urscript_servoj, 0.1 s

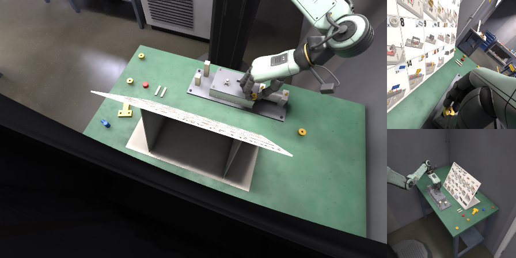R joints -35 30 61 -35 -109 113, 588 207 898, 1 -3 -100, 11 -99 3, 12, tips 16 40 148, 32 71 149, 8 73 150, -13 52 67. Torso joints 771. Base. Camera 978 136 1405, -37 -14 -92, -33 94 -1
servoj([-0.6144, 0.5271, 1.0681, -0.6183, -1.8950, 1.9661])
rq_move(228)
set_thumb([0.016, 0.040, 0.148])
set_index([0.032, 0.071, 0.149])
set_middle([0.008, 0.073, 0.150])
set_ring([-0.013, 0.052, 0.067])
set_torso([0.771])
set_base([0.000, 0.000, 0.0000])

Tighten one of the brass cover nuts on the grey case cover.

servoj([-0.6116, 0.5263, 1.0700, -0.6114, -1.9027, 1.9713])
rq_move(255)
set_thumb([0.027, 0.069, 0.136])
set_index([0.028, 0.058, 0.144])
set_middle([0.007, 0.057, 0.143])
